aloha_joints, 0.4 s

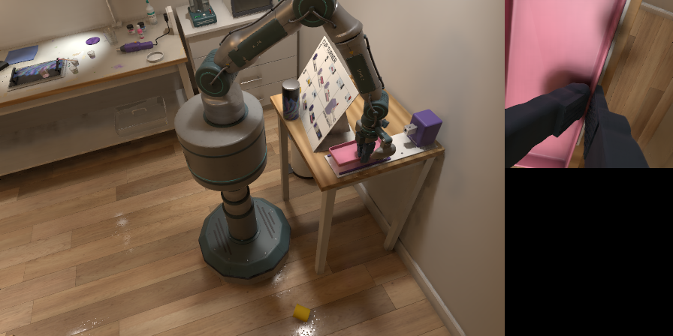R joints 37 46 107 -1 27 147, 454 -319 896, 0 -1 -100, -6 -100 1, 2. Torso joints 286. Base. Camera -141 -995 1843, 16 64 -75, 93 -34 -10
[0.643, 0.811, 1.860, -0.014, 0.465, 2.568, 0.02, 0.286, 0.000, 0.000, 0.000]

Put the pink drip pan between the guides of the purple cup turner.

[0.620, 0.820, 1.890, -0.146, 0.392, 2.713, 0.00, 0.286, 0.000, 0.000, 0.000]
